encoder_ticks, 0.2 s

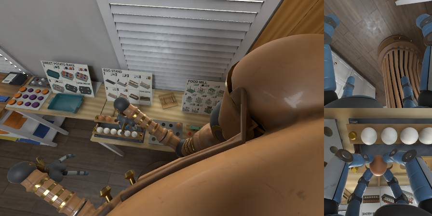R joints 2 3 -27 113 1 -112 21, 506 -53 150, 5 1 -100, 100 7 5, 37, tips 0 -27 178, 28 0 178, 0 29 178, -28 0 179. L joints -3 -6 27 119 3 -113 127, 435 418 131, 0 0 -100, 86 -50 0, 195, tips 0 110 179, 110 0 179, 0 -110 179, -110 0 179. Torso joints 563. Base. Camera 90 -36 991, 42 -28 -86, -56 -83 0
2074,2077,1739,3334,2056,769,2292,37,0,-27,178,28,0,178,0,29,178,-28,0,179,2017,1977,2356,3397,2084,763,3491,195,0,110,179,110,0,179,0,-110,179,-110,0,179,563,0,0,2048

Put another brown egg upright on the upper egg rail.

2045,2162,1729,3248,2106,781,2346,22,0,-19,175,17,1,174,-1,17,173,-15,0,173,2018,1977,2356,3397,2085,763,3491,195,0,110,179,110,0,179,0,-110,179,-110,0,179,563,0,0,2048
